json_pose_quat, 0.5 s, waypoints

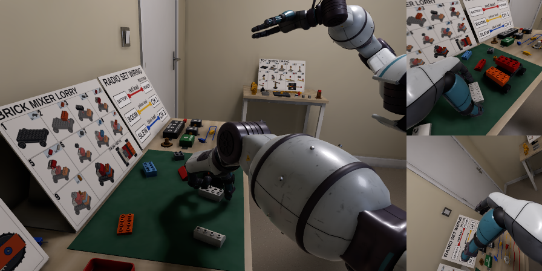R 482 -539 450, 97 7 -25, 1 -98 -22, 119, tips 21 -14 152, 30 130 154, 6 130 155. L 722 -79 26, -22 -32 -92, -82 57 0, 50, tips 21 -9 153, 21 -105 154, 9 -55 93. Base. Camera 825 539 414, -11 -93 -35, -99 11 4
{"right": {"position": [0.482, -0.539, 0.450], "rotation": [0.091, -0.787, 0.062, -0.606], "gripper": 0.119, "thumb": [0.021, -0.014, 0.152], "index": [0.030, 0.130, 0.154], "middle": [0.006, 0.130, 0.155]}, "left": {"position": [0.722, -0.079, 0.026], "rotation": [0.176, 0.455, -0.869, 0.090], "gripper": 0.050, "thumb": [0.021, -0.009, 0.153], "index": [0.021, -0.105, 0.154], "middle": [0.009, -0.055, 0.093]}, "base": [0.000, 0.000, 0.000]}

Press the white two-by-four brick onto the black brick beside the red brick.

{"left": {"position": [0.722, -0.080, 0.021], "rotation": [0.175, 0.455, -0.869, 0.091], "gripper": 0.038, "thumb": [0.021, -0.018, 0.153], "index": [0.021, -0.095, 0.154]}}
